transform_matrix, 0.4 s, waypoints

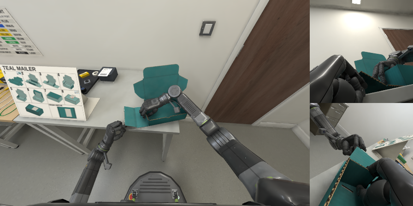R 444 54 867, -8 34 -94, -22 91 35, 0, tips 17 48 119, 21 59 124, 4 62 124, -12 58 122, -28 62 109. L 382 160 869, 67 -74 -10, -19 -4 -98, 0, tips 21 -44 80, 17 -48 125, 7 -43 74, -10 -40 67, -22 -39 60. Base. Camera 90 1 1384, 67 1 -74, 1 -100 0
right matrix: -0.971 -0.224 -0.084 0.444 -0.240 0.909 0.341 0.054 0.000 0.351 -0.936 0.867; gripper: 0.000; thumb: 0.017 0.048 0.119; index: 0.021 0.059 0.124; middle: 0.004 0.062 0.124; ring: -0.012 0.058 0.122; little: -0.028 0.062 0.109
left matrix: -0.721 -0.194 0.665 0.382 -0.672 -0.040 -0.740 0.160 0.170 -0.980 -0.101 0.869; gripper: 0.000; thumb: 0.021 -0.044 0.080; index: 0.017 -0.048 0.125; middle: 0.007 -0.043 0.074; ring: -0.010 -0.040 0.067; little: -0.022 -0.039 0.060
base: 0.000 0.000 0.000

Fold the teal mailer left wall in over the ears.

right matrix: -0.971 -0.236 -0.041 0.446 -0.239 0.955 0.174 0.050 -0.002 0.178 -0.984 0.862; thumb: 0.016 0.047 0.119; index: 0.021 0.060 0.124; middle: 0.003 0.063 0.124; ring: -0.012 0.060 0.122; little: -0.028 0.063 0.109
left matrix: -0.721 -0.194 0.665 0.382 -0.672 -0.040 -0.740 0.160 0.170 -0.980 -0.101 0.868; thumb: 0.021 -0.045 0.080; index: 0.017 -0.048 0.124; little: -0.023 -0.038 0.060
